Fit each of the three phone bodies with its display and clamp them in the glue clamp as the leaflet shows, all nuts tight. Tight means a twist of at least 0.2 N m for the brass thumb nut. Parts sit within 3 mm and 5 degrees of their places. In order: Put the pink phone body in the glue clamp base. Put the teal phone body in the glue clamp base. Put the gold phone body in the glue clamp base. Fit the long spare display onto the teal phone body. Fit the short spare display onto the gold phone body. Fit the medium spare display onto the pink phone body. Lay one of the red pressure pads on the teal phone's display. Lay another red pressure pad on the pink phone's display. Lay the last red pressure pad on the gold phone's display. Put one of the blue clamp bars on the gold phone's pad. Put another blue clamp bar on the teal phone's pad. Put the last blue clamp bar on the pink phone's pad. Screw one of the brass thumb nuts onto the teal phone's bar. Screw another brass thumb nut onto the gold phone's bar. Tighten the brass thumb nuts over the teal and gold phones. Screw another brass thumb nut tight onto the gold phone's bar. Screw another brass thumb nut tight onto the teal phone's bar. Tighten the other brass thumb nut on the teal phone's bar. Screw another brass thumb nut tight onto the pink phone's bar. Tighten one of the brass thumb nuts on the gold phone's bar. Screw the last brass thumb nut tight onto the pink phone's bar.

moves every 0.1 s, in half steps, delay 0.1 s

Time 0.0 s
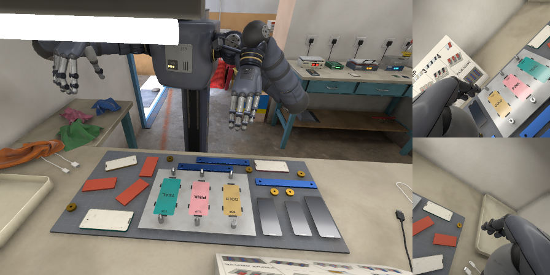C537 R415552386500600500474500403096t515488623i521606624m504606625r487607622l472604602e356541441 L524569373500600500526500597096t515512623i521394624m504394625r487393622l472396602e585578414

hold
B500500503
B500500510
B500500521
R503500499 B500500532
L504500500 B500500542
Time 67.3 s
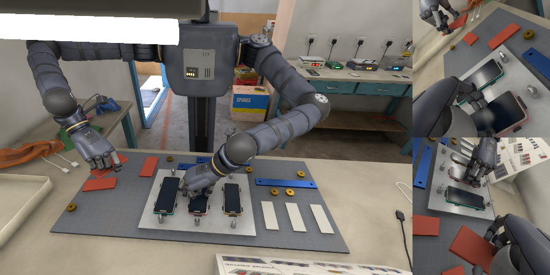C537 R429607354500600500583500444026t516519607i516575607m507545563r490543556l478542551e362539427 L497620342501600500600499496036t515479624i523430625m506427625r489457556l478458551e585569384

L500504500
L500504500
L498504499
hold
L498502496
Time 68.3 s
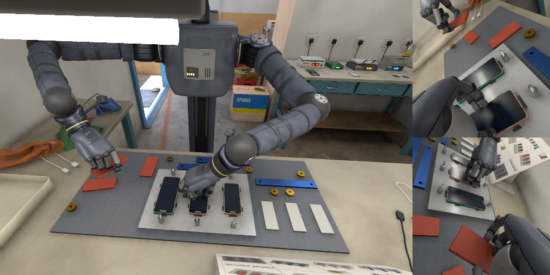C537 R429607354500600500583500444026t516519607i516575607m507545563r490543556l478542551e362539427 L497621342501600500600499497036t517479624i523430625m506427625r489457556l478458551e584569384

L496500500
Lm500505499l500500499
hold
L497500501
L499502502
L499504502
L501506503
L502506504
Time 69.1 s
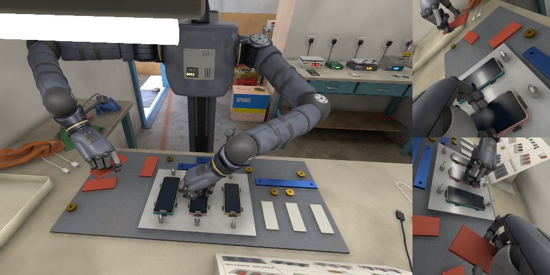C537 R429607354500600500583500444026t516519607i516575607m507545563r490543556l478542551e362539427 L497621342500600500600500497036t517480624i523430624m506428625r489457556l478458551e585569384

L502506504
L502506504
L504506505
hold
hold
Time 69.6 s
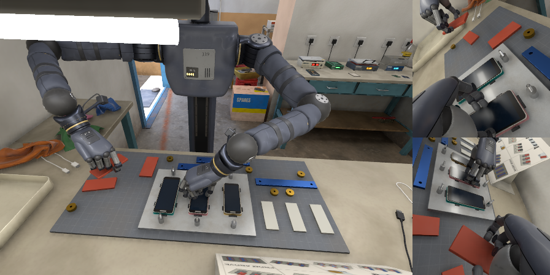C537 R428607354500600500583500444026t516519607i516575607m507545563r490543556l478542551e362539427 L497621342500600499600500497036t516479624i523430625m506427625r489457556l478458551e585569384

hold
L499504502t500492499i500501500m500504499l501500501
L499502502t499499500i500496501m500498500r500500503l501500503
L497500501t499508500i500489501m500492500r501504506l500501505
L498496499t499511500i500487500m500490500r501503508l500502505
L500486500t499512500i500490500l500501503
L502478501t500507500r500499503
L502482501t500502500i500499500r500500502l501500502
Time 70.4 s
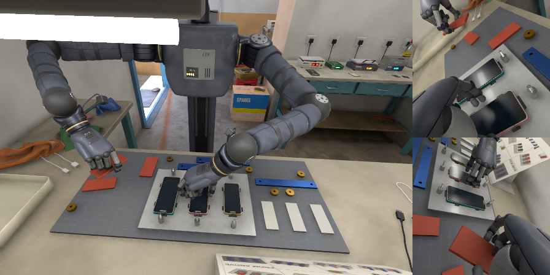C537 R429607354500600500583500444026t516519607i516575607m507545563r490543556l478542551e362539427 L497620342500600500600500497056t515489624i523417625m506417625r490460564l478460556e585569384

hold
Lt500499500
Ll500500501
hold
Lt500502501i499497501m500504499
Lt500509501i497489501m499518490
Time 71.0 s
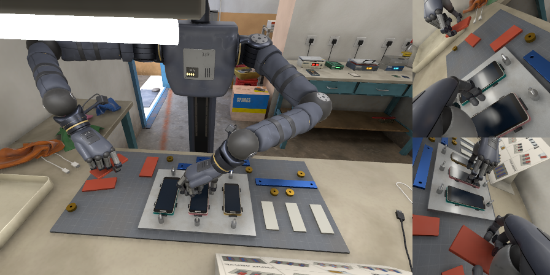C537 R429607354500600500583500444026t516519607i516575607m507545563r490543556l478542551e362539427 L497618342500600500600500497059t515490624i523416625m506417625r490460566l479460559e586568384

Lt500516500i494485500m499536470l500501501
Lt501518498i494484498m500531461
Li495490498m501517464
hold
Lt500502499m501501492
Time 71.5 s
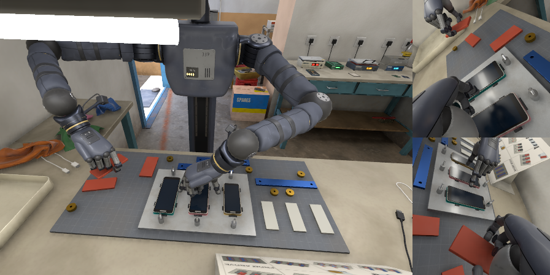C537 R429607354500600500583500444026t516519607i516575607m507545563r490543556l478542551e362539427 L497618342500600500600500497070t516511623i516396624m506456579r490460566l478461560e586568384

Lm500501497
Li500498499
R506500499 L505500503500496500500t500489502i500506501m500500499
R517504496500496500500 L523500508500486500500t500484501i500512501
R531510492500490500500 L549502512500472500500t500486499i500509500e558488528
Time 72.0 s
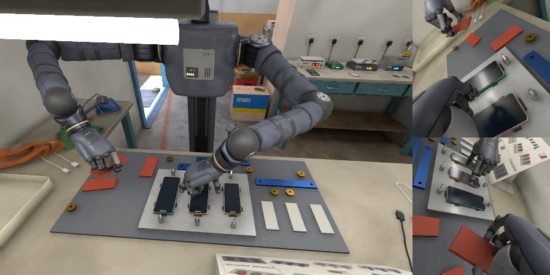C537 R429607354500600500583500445026t516519607i516575607m507545563r490543556l478542551e362539427 L498618343500600500600500499061t516506624i515403626m506457574r490460566l478461560e586568384

R552514486500482500500 L578502519500456500500t500495500i500506498
R567518483500478500500 L597500526500444500500t500498499i500501499
R575520483500474500500 L603500532500438500500t500497500
R576522484498472499500e542508434 L602500534500436500500t500492499i500505501m500500498r500500498l501500499
R577526483498472499500e547512433 L603500532502436501500t499500500i500501500m500501500r499500500l501500500
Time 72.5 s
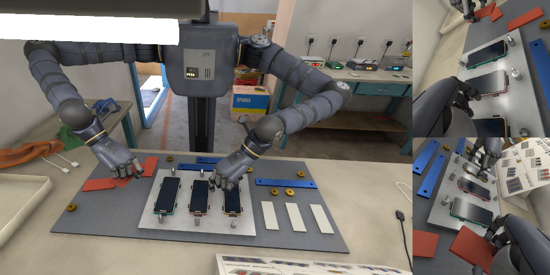C537 R445612350500600500592500461026t516519607i516575607m507545563r490543556l478542551e369541414 L520618349500600499590500544046t516494623i515410625m506456574r490460566l478461560e607564398

R578530481500474500500e556516431 L602504529502438501500t500499501i500504500m500500499r499500500l500500499
R578530481500474500500 L601508531500438500500t500495501i500507500m500500497r500499498l500500498
R573526482500476500500 L603508532500436500500t500491501i500510500m500500497r500500497l501500497
R562522487498478499500 L605508533500436500500m500500497r500500497l501499497
R551522490498482499500 L606510531501436498500t500496500m500500497r500500497l501499497
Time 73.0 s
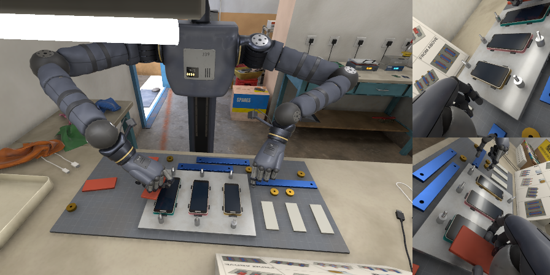C537 R465619345500600500599500484026t516519607i516575607m507545563r490543556l478542551e384545397 L548619358500600499551501586032t515486624i515421626m506457571r490460563l479461557e625559422

R539522491498486499500 L599512530503440499500m500500497r500500497
R527522491500492500500 L587514524502448501500m500500497r500500497l500500498
R515518495500496500500e516508489 L563516516500462500500m500500497r500499497l500500498
R506514499e509500494 L537516509500478500500m500500497l500500498
Re500498500 L517510504501490498500m500500497r500499498l500499498
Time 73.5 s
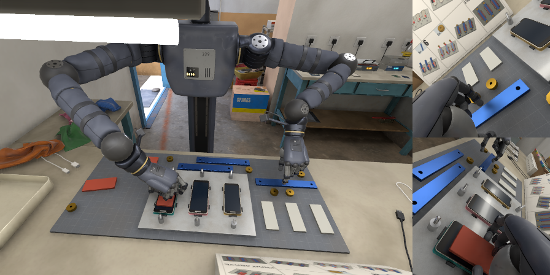C537 R473625344500600500600500494026t516519607i516575607m507545563r490543556l478542551e392551391 L570623364500600500508501600029t515483624i515423626m506456566r490459559l479460553e632552439

Lm500499498r500499498
Ll500499499
Lm500499499r499499499l500499499
Rt501504500i501496499 L500502500r499499499
Rt500501500i500499500 L499508502r500499499
R498498499t500499500i500501500 L499514502
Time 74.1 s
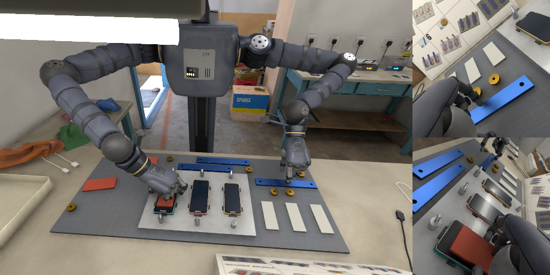C537 R473625344500600500600500494026t516519607i516575607m507545563r490543556l478542551e393550391 L571624365500600500505500600029t515483624i515423626m506455563r490458556l478458551e632552439

R500496500t499498500i499502500 L500514500
R500492500t499496502i499503502 L500516504i501499500
R501484498 L500516512
R501480498m500499503r500499502l500499501 L502516520
R501488498m500499507r501497503l501498505 L502516527t500501500
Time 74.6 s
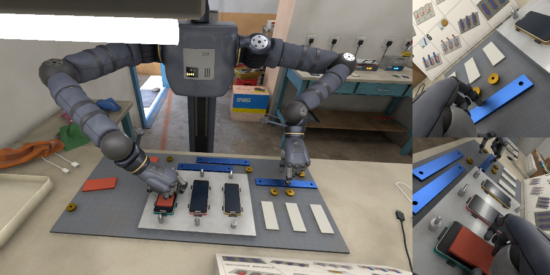C537 R473623344500600500600500494032t515515608i516579609m507545563r490543556l478542551e392550391 L571625365500600498505502600030t515483624i515422625m506455563r490457556l478458551e632552440

Rm500498507r500498506l500499504 L501516532i501503500
Rm500500506r500499504l501498504 L500516531
Rm500500505r500500503l500499504 L501514524
Rr500500502l501499504 L502514515
Rr500500502l500500502
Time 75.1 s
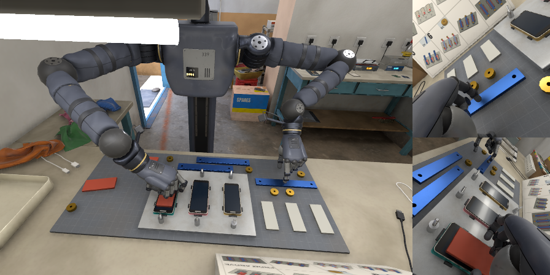C537 R473622344500600500600500494032t515514609i515579609m507543572r490540562l478539557e392549391 L571625370500600497505503600036t515484624i515412625m506455563r490457556l478458551e632549443

Rr500500502l500500502
Rr500500502
R497496501500502500500t500499501i500501501r500500502 L502510508
R482490503500512500500l501500500 L502500508
R460486508500526500500 L502490501
R432490514499544502500 L504488483
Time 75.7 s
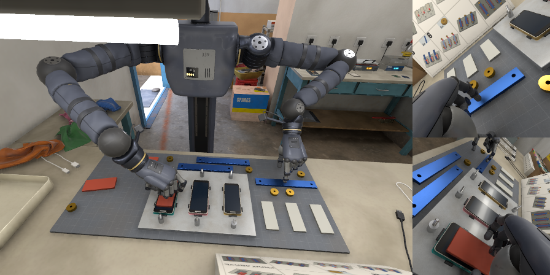C537 R471621344500600500600500490033t515513610i515580610m507543574r490540566l478539560e390548392 L571625371500600498505502600034t515484624i515415625m506455563r490457556l478458551e633549444

R413496518500558500500e436456559 L503488469
R403500522500564500500 L501498472
R400502524500566500500 L498504480
R402504523501566498500e440500580 L499504490
R402508521501566498500
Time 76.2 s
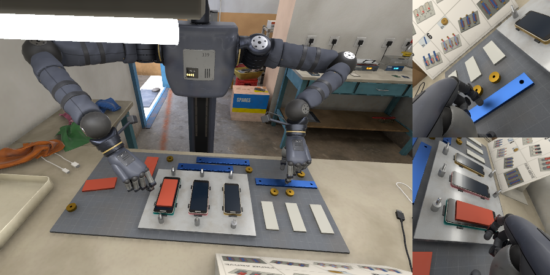C537 R449620348499600499582500443033t515513610i515580610m507543574r490540566l479539560e374538408 L572623365500600500505500600030t515484624i516422625m506455563r490457556l478458551e632551441

R400514519500566500500 L502500501
R403514519499566502500
R410518519500562500500
R421518516500554500500
R441522510502538501500 Li500499500
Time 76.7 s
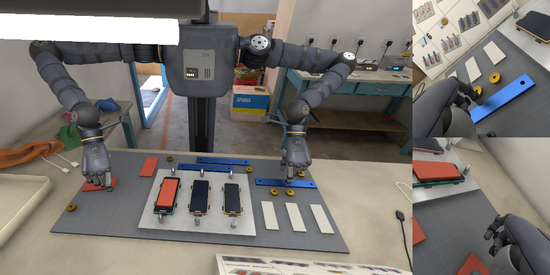C537 R423623353501600499536499407033t515513610i515580610m507543574r490540566l479539560e362544429 L572624365500600500505500600030t515484624i516422625m506455563r490457556l478458551e632551441

R463522505501524503500
R483514501
R494504501500504500500
hold
hold
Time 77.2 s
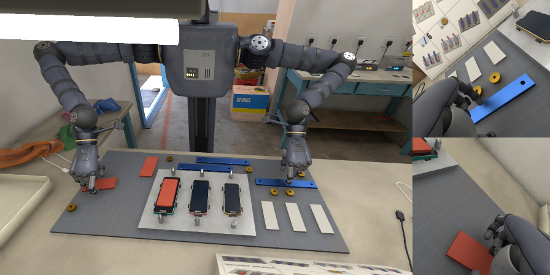C537 R414627355500600500516500401033t515513610i515580610m507543574r490540566l479539560e360546434 L572624365500600500505500600031t515484624i516421625m506455563r490457556l478458551e632551441

R500510500 L500508500
R500518500 L500516500
R499520502e504500490 L500516500
R500516500 L501516503
R501510498 L502516508t500512499i500488499m500501512r500502510l501503509
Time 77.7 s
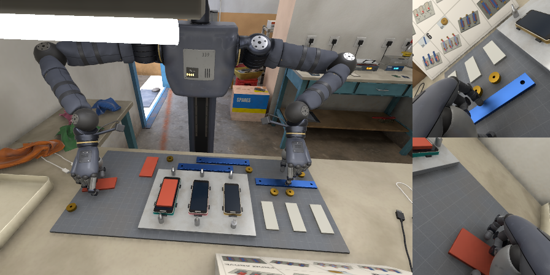C537 R414630355500600500516500401033t515513610i515580610m507543574r490540566l479539560e360547433 L572625365500600499505501600030t515484624i515423625m506455563r490457556l478458551e632552440

L504516517t499511498i499486498
L502516523i499486498
L503514525t499503499i499489498
L505512522t499501500i500493499
L504510517i501499500
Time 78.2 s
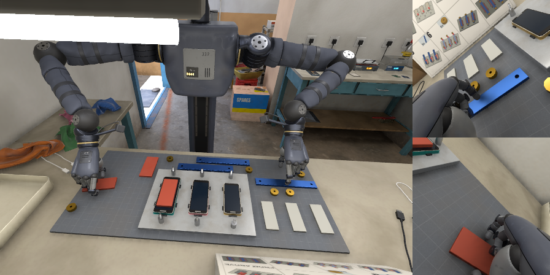C537 R414630355500600500516500401033t515513609i515580610m507543574r490540566l479539560e360547432 L572626369500600498506502600049t515495622i514406622m506456574r490459566l479461560e632550443

L504508509t498500500i500504501
Li500507502
Li500510503
Ri500500501 Li500512503
Rt502505498i501496498 Li500514502
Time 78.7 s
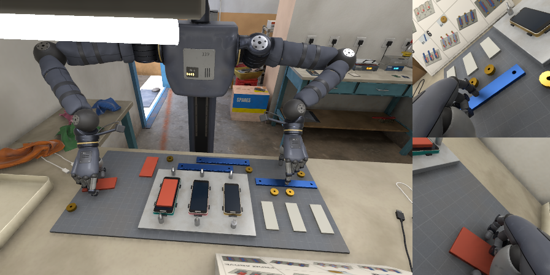C537 R414630355500600500516500401033t515513609i515580610m507543574r490540566l479539560e360547432 L572626371500600498506502600051t512495623i515401622m506456575r490459566l479461560e633549444

Ri501495497 L502500501i500515502
Rt501505498i501495498 L501490498t501500500i501515501
Rt500504499i500496500 L499484483i501512500
Rt500501500i500499500 L497484467i500502500
Rt500503499i500496499r500500499l500500499 L496494469i500495500
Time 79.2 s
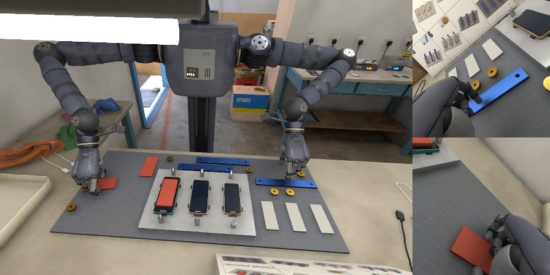C537 R414631355500600500516500401027t516517607i516575608m507543574r490540566l479539560e360547432 L572623369500600500505500600043t513495623i515419623m506456575r490459566l479461560e633549444

R499502502t501507499i501493498m500500497r500500497l500500497 L495504478t499500500i500493500
Rt501509498i502491497l501500497 L498506489
Ri501492498m500500497r500500497
Rt500509498i501491497m500500497r500500497l501501497 L500500500
Rm500500497
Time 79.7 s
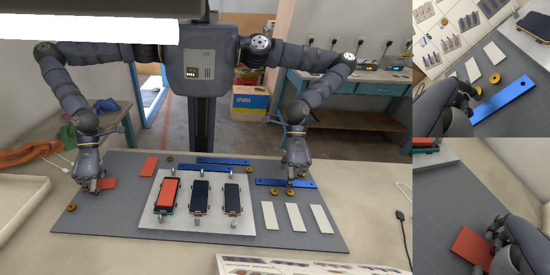C537 R414631355500600500516500401025t516519607i517575607m507543570r490540562l479539556e360547432 L572624365500600500505500600046t512495623i515412624m506456575r490459566l479461560e632551440

Rm500500497r500500497l500500498
Rm500500497r500501497l500500498
hold
R501500498m500500497r500501498l500501498 L502500501
R503498499
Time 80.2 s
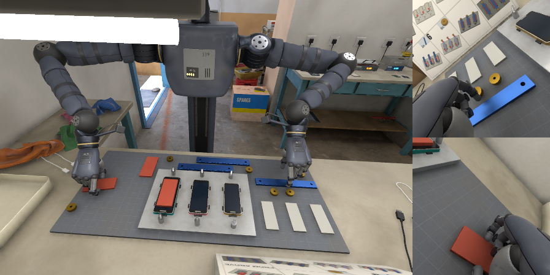C537 R414631355500600500516500401025t516519607i516575607m507543566r491540558l479540553e360547432 L572623365500600500505500600046t512495623i515412624m506456575r490459566l479461560e632551440

R514490497500494500500 L502508501
R529478495500486500500m500501499r499501499l500501499 L501514503
R559472490500474500500 L502516501
R584472487500462500500 L502512501
R600474485500454500500m500501499r500502499 L502506508
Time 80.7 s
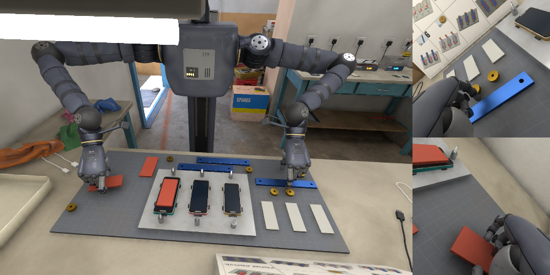C537 R423627354500600500530500404025t516519607i516575607m507544563r490541556l478541551e361546429 L572626365500600500505500600046t512495623i515412624m506456575r490459566l479461560e632552440

R603476483500452500500e536476428 L502502515e500496507
R604480481500452500500e545472422 L502502523e504486512
R603482483500452500500e553472420 L503502525
R605486484500452500500e559474422 L502502523
R603490483500452500500e563480426 L502502520
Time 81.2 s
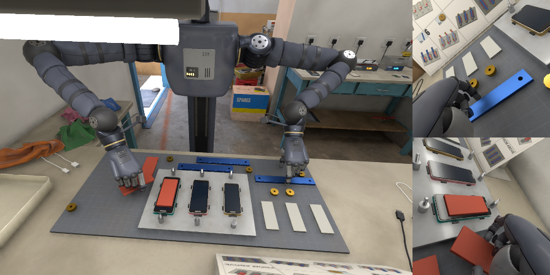C537 R451621350499600500568501426026t516519607i516575607m507545562r490543556l478541551e372540410 L573627370500600500505500600047t512495623i515410623m506456575r490459566l479461560e632550442

R602492484498452499500e567488431
R602492484499452497500 Li500503500
R603492483500450500500
R602498484500450500500
R597502486501454498500
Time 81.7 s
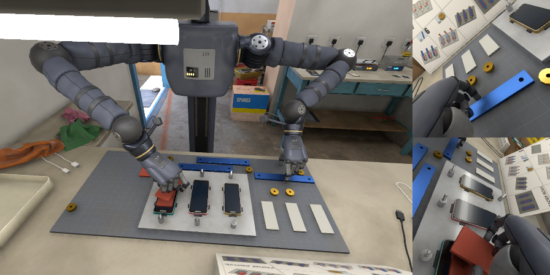C537 R478619345499600500593501464026t516519607i516575607m507545562r490543556l478541551e391539392 L573627371500600500505500600046t512495623i515411623m506456575r490459566l479461560e633549444

R587506489499460497500e573542459
R570514490498468499500
R552520493498476499500
R529522495500486500500
R511520498500494500500
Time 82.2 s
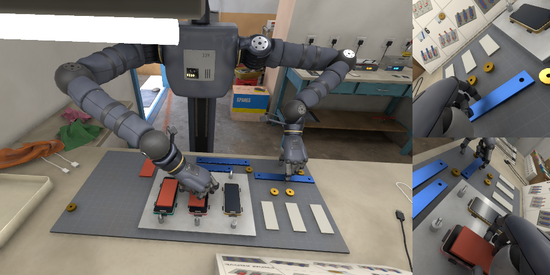C537 R498623343500600500600500493026t516519607i516575607m507545562r490543556l478541551e409550382 L573627371500600500505500600046t512495623i515411623m506456575r490459566l479461560e633549444

R500512500498498499500
hold
hold
Li500501499
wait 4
Li499501501
Li500501501
Lt501500500i500501501
hold
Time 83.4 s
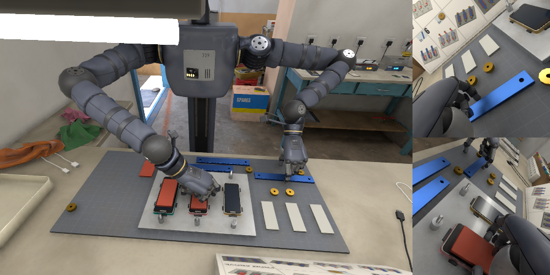C537 R498625343500600500600500495026t516519607i516575607m507545562r490543556l478541551e410552382 L573627371500600500505500600046t512495623i515411623m506456575r490459566l479461560e633549444

Rt500504499i501495499 L499496497t502497495i501500500
Rt499500500i500499500 L498490492500502500500t503490487
R498496499t499498500i500501500 L499488483t502490485
R498494499t499497501i500503500 L498494473500502500500t502490489
R500490500t499496502i499503501 L497502475500504500500t499501502i499504498m500500499
R501482503t500497502 L497508486t499498501i500511493m500500498r500500499l500499498
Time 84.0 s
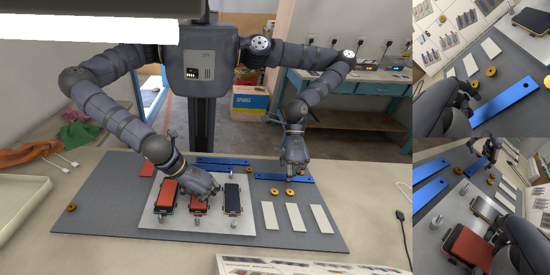C537 R498625343500600500600500495029t515517607i516577608m507545562r490543556l478541551e410552382 L573625368500600500507500600034t516483608i516412623m506456575r490459566l479461560e632550442

R499482502i499502502m500499505r500499502l501498502 L499506497t501496498i500506489m500501500r500501500l500499500
Rm500499506r500498506l500498505 Lt501499496i501507487m500500501
Rm500500506r500499504l500498505 L500500500i501506492m500500501r500500501l500500501
R500500500m500500506r500497504 Lt500499499i500502496
Rm500500505r500498504l501500502 Li500503499
